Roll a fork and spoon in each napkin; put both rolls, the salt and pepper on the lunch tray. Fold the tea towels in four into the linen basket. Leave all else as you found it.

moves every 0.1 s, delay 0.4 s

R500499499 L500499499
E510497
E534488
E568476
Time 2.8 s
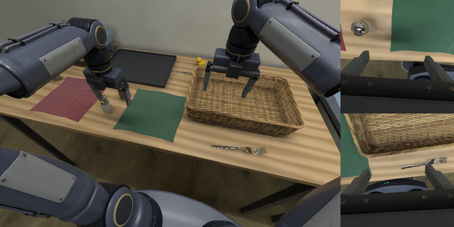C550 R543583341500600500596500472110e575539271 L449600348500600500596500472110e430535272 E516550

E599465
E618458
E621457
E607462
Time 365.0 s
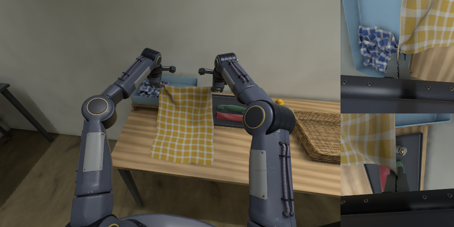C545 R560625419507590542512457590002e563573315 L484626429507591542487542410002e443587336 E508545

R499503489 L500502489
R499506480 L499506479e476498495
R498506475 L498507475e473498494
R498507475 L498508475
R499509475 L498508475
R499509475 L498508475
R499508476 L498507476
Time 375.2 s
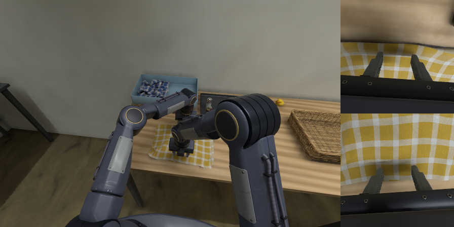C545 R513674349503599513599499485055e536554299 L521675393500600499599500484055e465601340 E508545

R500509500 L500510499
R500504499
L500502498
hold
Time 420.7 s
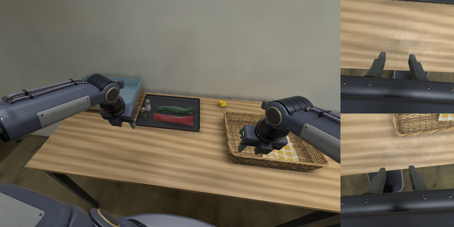C545 R568619321502598517599500484045e582537238 L456618350504596526599500483045e414542270 E508545

B502567500
B502563500
B502559500
B501554501
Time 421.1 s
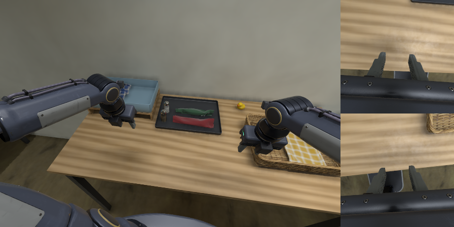C545 R569619321503598517599500484045e579537239 L457618350505596526599500483045e411542271 E508545

B501550501
B501543500
B501538500
B501531500
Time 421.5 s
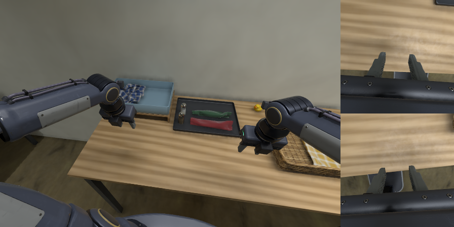C545 R569618321503598517599500484045e583537238 L457618350505596526599500483045e415542270 E508545

B501526500
B501520500
B500513500
B500507500
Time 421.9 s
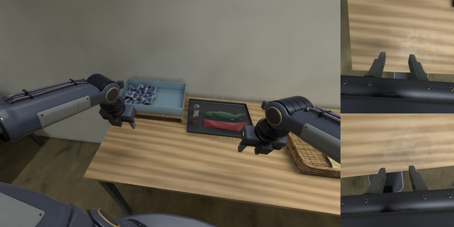C545 R569618321503598517599500484045e583537238 L457619350505596526599500483045e415542270 E508545

hold
hold
hold
hold
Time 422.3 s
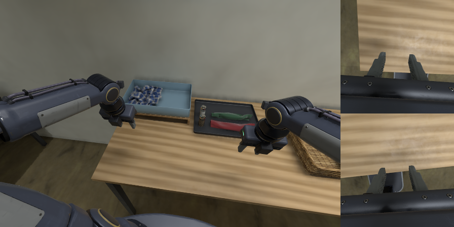C545 R569618321503598517599500484045e583537238 L457619350505597526599500483045e415542270 E508545

hold
B505503500
B517510501
B531519503
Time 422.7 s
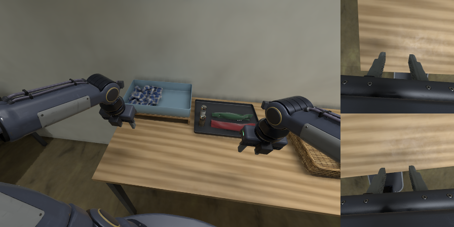C545 R568619321502598517599500484045e583537238 L456618350504596526599500483045e414542270 E508545

B539524503
B540524503
B533520503
B521513502
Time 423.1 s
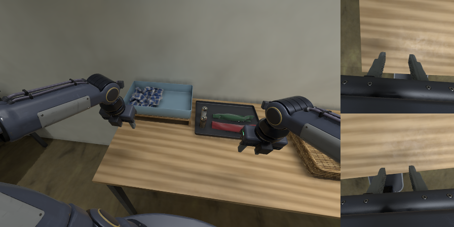C545 R568618322502598518599501484045e582537240 L456618351504596526599500483045e414542272 E508545

hold
hold
hold
hold
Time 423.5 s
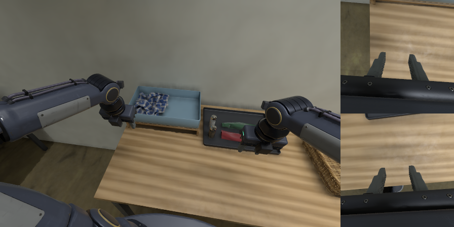C545 R569619321503599517599500484045e583537236 L457619349505597525599499483045e415542268 E508545

hold
hold
hold
L496499515498500500504
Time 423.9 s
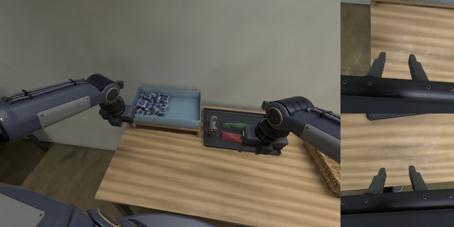C545 R568619321502598517599500484045e582537238 L456618350504596526599500484045e414542270 E508545

L492501533496500501500
L491504541495500501500
L492503540495500501500
L492502539495500501500
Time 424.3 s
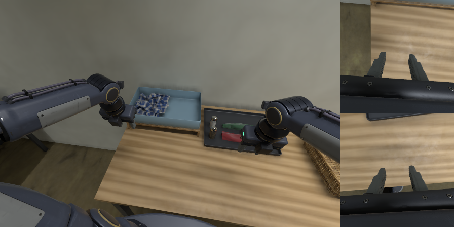C545 R568618322502598518599500484045e582537239 L456618353504597525599500483045e411544274 E508545

L491502539495500501500e501527544
L491502540495500501500e506528543
L491504540495500502500e511526541
L495509535496500502500e515524537
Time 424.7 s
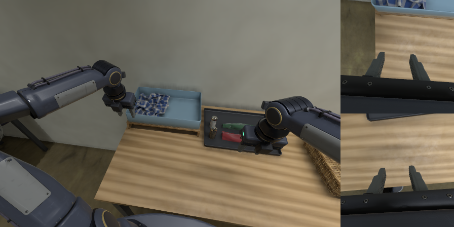C545 R568619321503598517599500484045e583537238 L452620370503599517599499483049e407556295 E508545

L499513531496500501500
L501514529496500501500
L501514529496500501500
L501514529497500501500
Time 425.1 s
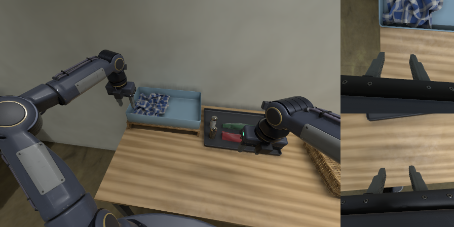C545 R568619321503598517599500484045e583537237 L449622387502600509599500483049e411567312 E508545

L501513527497500501500
L501508517
hold
hold
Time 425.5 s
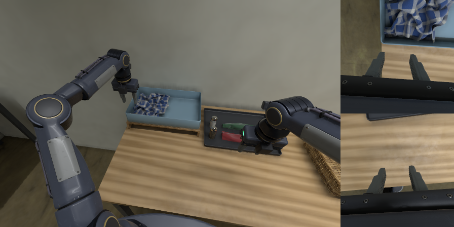C545 R568618321503598517599500484045e583537237 L449629400501600502599500483049e420577325 E508545

hold
hold
hold
hold
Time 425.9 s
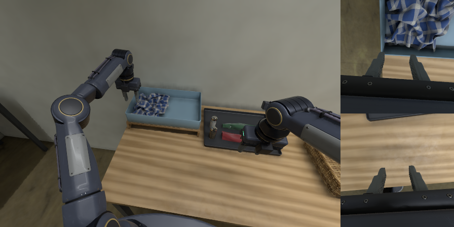C545 R568618321503598517599500484045e583537237 L449631404500600500599500483049e426581330 E508545

L500499499
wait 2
L516503502500500500503
L531507504500500500495
L538508505
L536508505500500500490
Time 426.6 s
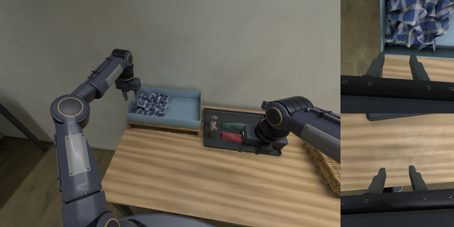C545 R568618321503598517599500484045e583537237 L449631404500600500599500483049e426581330 E508545

L537507505
L537507505e530514511
L537508505
L534508505
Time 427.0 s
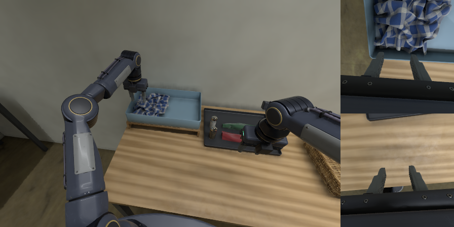C545 R568619321503598517599500484045e583537237 L459633406500600500599500483047e432583333 E508545

L521504502
L508501499500500500503
L499499499
hold
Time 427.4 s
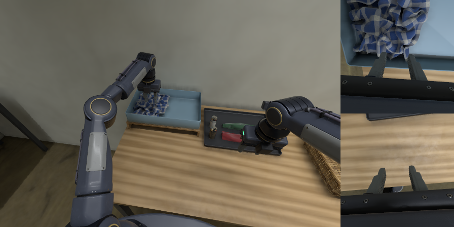C545 R568618321503598517599500484045e583537237 L477637409500600500599500483042e448588338 E508545

L500499499501501500495
hold
L499499498500500500500
L499499498500500500505
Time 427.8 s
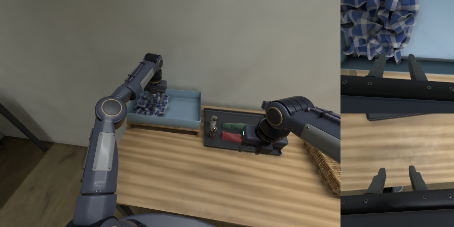C545 R568618321502598517599500484045e583537237 L481638410500600500599500483045e451589338 E508545

L499499499500500500500
hold
hold
L500507491500502500495
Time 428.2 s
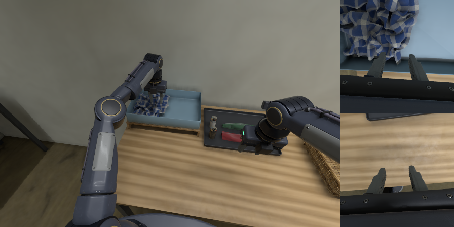C545 R568618321502598517599500484045e583537237 L481638410500600500598500483041e450589338 E508545

L499514483500504500491
L498516479500504500500
L498517478500504499495
L499517479500505499500
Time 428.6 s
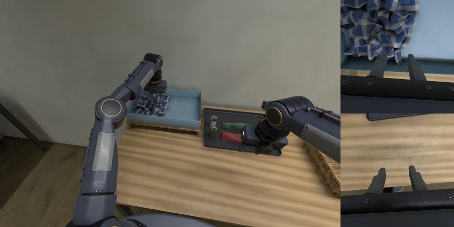C545 R568618321502598517599500484045e583537237 L481638410500600500598500483040e450589338 E508545

L499516481500504500500
L500516487500503500500
L499515494e493508502
L499516497
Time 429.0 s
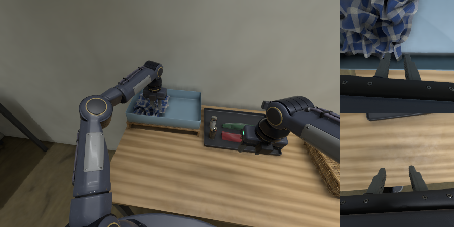C545 R568618321502598517599500484045e583537237 L480646401500600500597500476026e436586335 E508545

L499516498
L500516498
L500514498
L500509499
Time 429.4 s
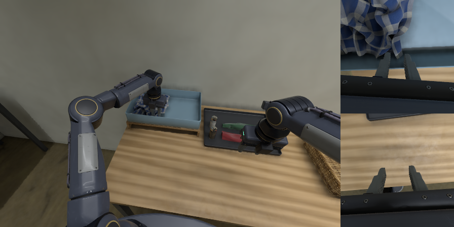C545 R568619321502598517599500484045e583537237 L480653397500600500596500472026e432588335 E508545

hold
hold
hold
hold
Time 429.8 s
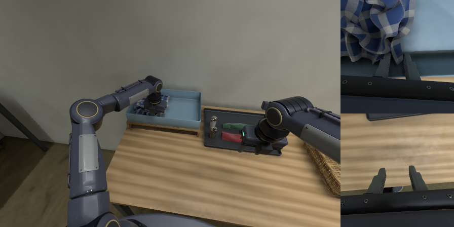C545 R568619321502598517599500484045e583537237 L480659396500600500596500472026e432590335 E508545

L499499499500500500473
hold
hold
hold
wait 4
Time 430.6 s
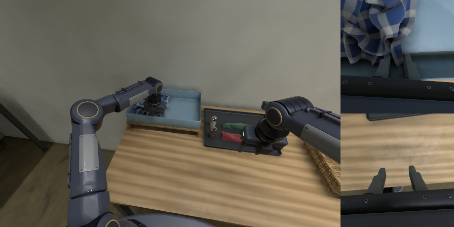C545 R568619321502598517599500484045e583537237 L480660396500600500596500472026e432590335 E508545

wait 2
L500489499
L500478499
L500472499
L500473498
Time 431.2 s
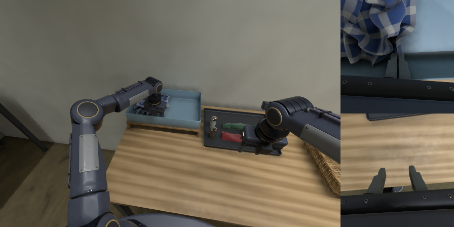C545 R568619321502598517599500484045e583537237 L480660396500600500596500472002e432590335 E508545

L500474498e503493498
L500474499e503494498
L499474499e504493498
L500473498
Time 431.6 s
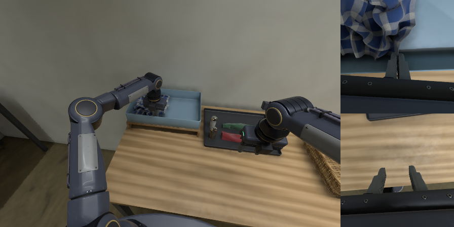C545 R568619321502598517599500484045e583537237 L480652396500600500596500472002e432585334 E508545

L501473494501499500500
L502472490502499499500
L501471488503499499500
L501471488
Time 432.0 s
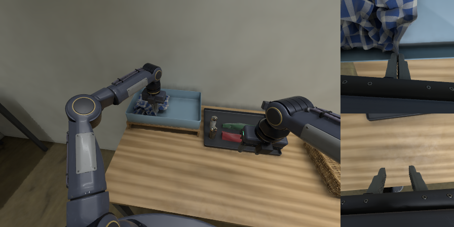C545 R568618321502598517599500484045e583537237 L480641396500600500596500473002e434581332 E508545

L502472489502500499500
L503472490503500499500e497488492
L502472489503499499500e497489492
L502471488e499488491
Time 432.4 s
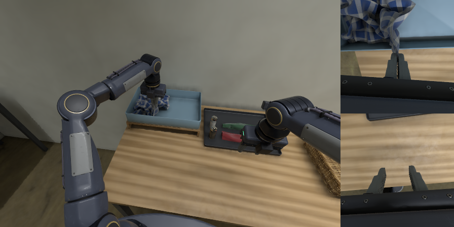C545 R568618321502598517599500484045e583537237 L481629393501600504596500474002e432574328 E508545

L502470488502499499500e500486491
L503471489503499500500e500487491
L502471489503499500500
L502471489502500499500
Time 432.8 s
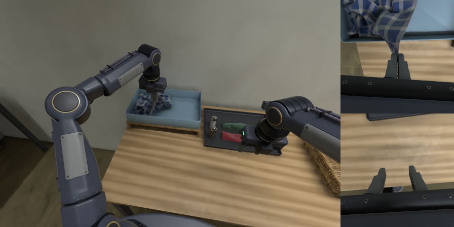C545 R568618321502598517599500484045e583537237 L482617388502600507597500474002e431568324 E508545

L502470488502500499500
L502472488503499499500
L503475484504498499500
L505477479504499499500
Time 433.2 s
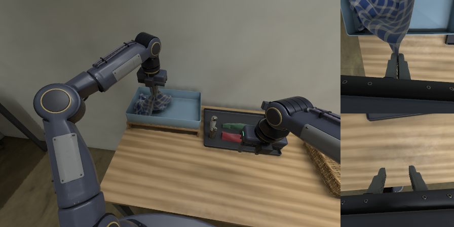C545 R568619321502598517599500484045e583537238 L483605384502599511597500476002e431563320 E508545

L506478477504499499500
L506478477504498499500
L506478476504498499500e495489484
L506478476505499499500e495490483
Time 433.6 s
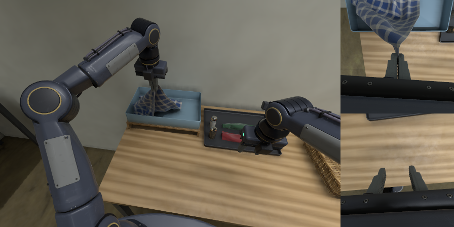C545 R568619321502598517599500484045e583537238 L484593378504599516597500477002e430557313 E508545

L505478477505499499500
L505478476504498499500
L506478476504498499500
L506479477504498499500
